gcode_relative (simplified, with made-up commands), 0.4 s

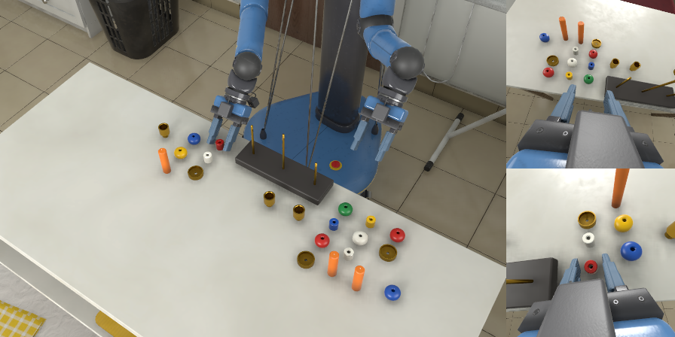R 589 83 20, 70 12 -71, 17 -98 0, 43. L 453 459 149, 70 9 -71, 13 -99 0, 54. Camera 1276 889 1217, -44 -44 -78, -67 74 -4

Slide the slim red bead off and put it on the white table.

T1 G91 G1 X-2.2 Y-0.2 Z4.5 A0.0 B0.0 C0.0 S48.5
T2 G91 G1 X0.0 Y0.0 Z0.0 A0.0 B0.0 C0.0 S59.3
